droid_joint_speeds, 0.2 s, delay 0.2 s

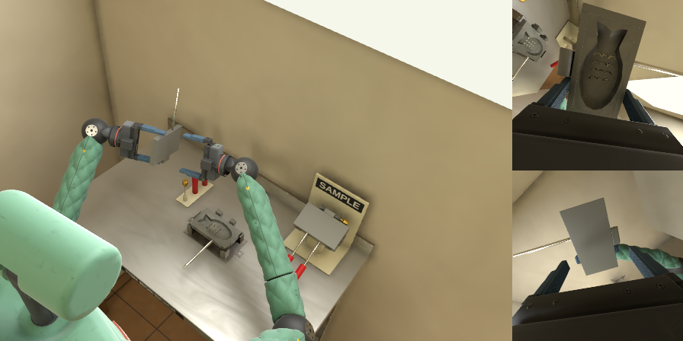R joints 49 7 -52 90 -73 53 58, 724 309 307, -23 97 -10, -36 -18 -92, 110. L joints 12 23 23 115 -82 83 64, 685 387 315, 46 -88 -10, 34 8 94, 92. Torso joints 800. Camera -50 -414 1348, 60 35 -72, 59 -80 10

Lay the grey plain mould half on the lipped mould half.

[0.01, -0.07, -0.05, -0.03, -0.04, -0.06, 0.02, 0.00, -0.01, -0.01, 0.01, 0.00, 0.02, -0.02, 0.03, 0.26, 0.000]
